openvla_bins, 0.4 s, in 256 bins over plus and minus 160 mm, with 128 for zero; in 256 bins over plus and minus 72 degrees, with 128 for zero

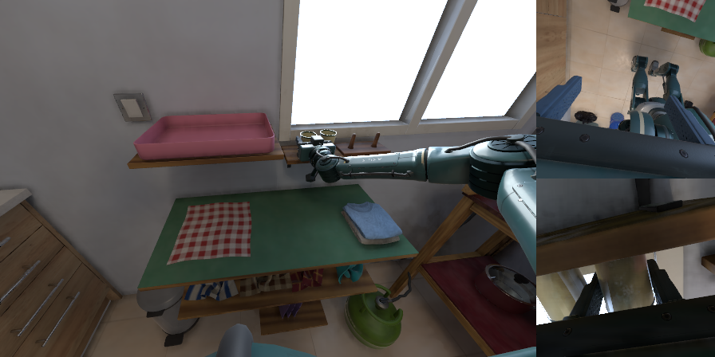R 141 -144 673, -13 -57 81, -99 9 -10, 54. L -332 -62 113, 0 82 57, 99 -8 11, 110. Base. Head -8 35. Camera 547, 0 -82 -57

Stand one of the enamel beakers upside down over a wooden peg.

128 120 123 128 128 129 102 128 128 128 128 128 128 255 128 128 128 128 128
